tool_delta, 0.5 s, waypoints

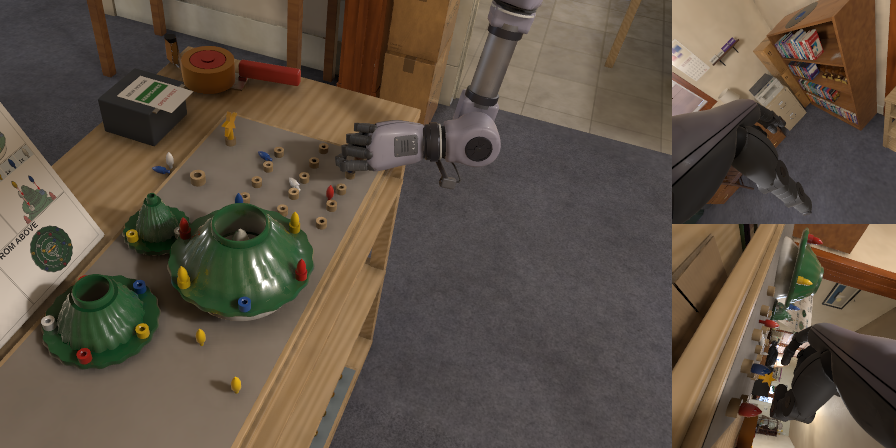R 65 687 874, -73 35 59, -67 -20 -71, 16, tips 15 25 109, 23 68 110, 5 44 74, -11 40 66, -27 38 59. L 398 148 24, 0 100 0, 60 0 80, 96, tips 15 12 123, 26 -105 124, 5 -106 125, -16 -106 122, -40 -102 103. Base. Camera 1614, 5 71 71, 100 -7 0

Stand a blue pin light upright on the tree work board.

R481506495504522500500t500500500i500500500m500500500r500500500l500500500 L500500500 B500500500
